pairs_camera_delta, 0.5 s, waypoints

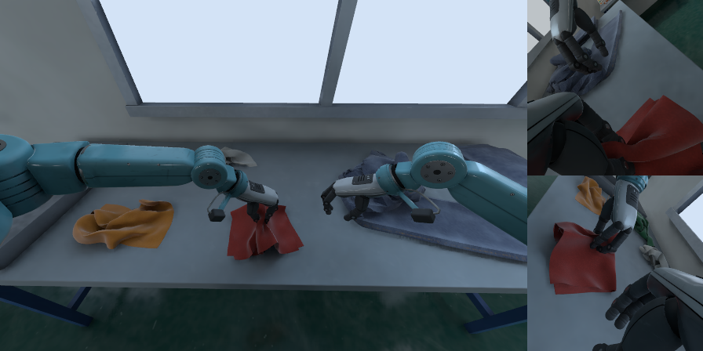R 198 99 463, -3 75 66, -86 -35 36, 31, tips 15 24 124, 21 70 126, 4 70 125. L 1 121 487, 2 76 65, -96 19 -18, 1, tips 16 -34 124, 22 -48 125, 5 -51 124. Base. Head 0 40. Camera 467, 0 -77 -64

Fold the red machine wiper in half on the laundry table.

R: position x=+0 y=+0 z=+0 grip=+1 thumb thumb_x=+0 thumb_y=+0 thumb_z=+0 index index_x=+0 index_y=+0 index_z=+0 middle middle_x=+0 middle_y=+0 middle_z=+0 | L: position x=+0 y=-36 z=-24 rotation rx=-0.3 ry=+2.7 rz=+2.3 grip=-1 thumb thumb_x=+3 thumb_y=-31 thumb_z=-13 index index_x=-4 index_y=+20 index_z=-10 middle middle_x=+0 middle_y=+8 middle_z=-4 | base forward=+0 left=+0 turn_left=+0.0
